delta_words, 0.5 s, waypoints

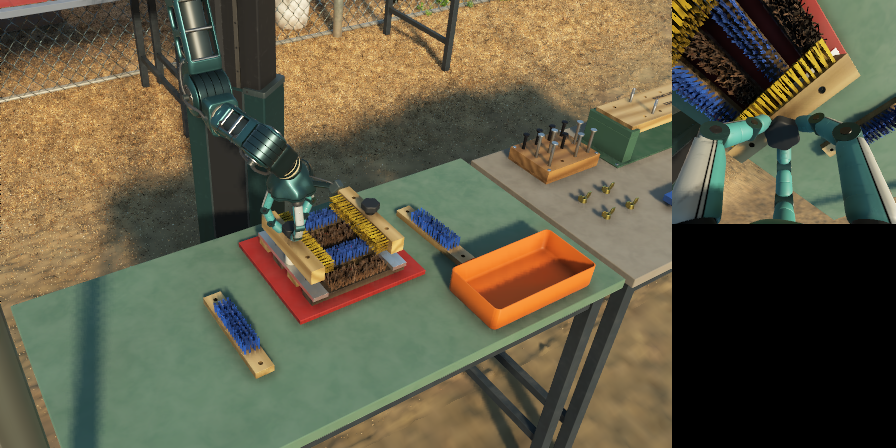R -59 912 1170, 0 100 0, -64 0 -77, 33, tips 0 -26 151, 20 12 151, -21 12 151. Base. Camera 1044, 2 61 79, 100 -4 0

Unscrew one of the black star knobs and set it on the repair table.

R up 15 tipaway 0 close 15t500521491i474486485m526485484 B500500500
